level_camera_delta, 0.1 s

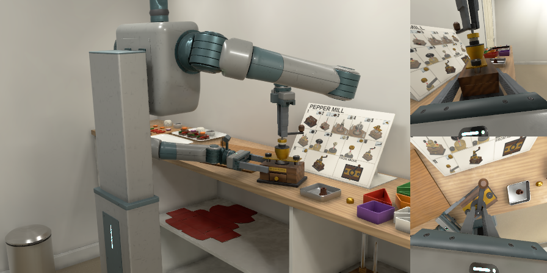R 287 411 1838, 0 100 0, 24 0 -97, 21. L 243 549 1862, 87 9 -48, -48 0 -88, 100. Base. Camera 607, -1 22 98, 100 3 0

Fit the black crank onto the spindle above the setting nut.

R501501501500500500489 L501500501500499500490 B500500500
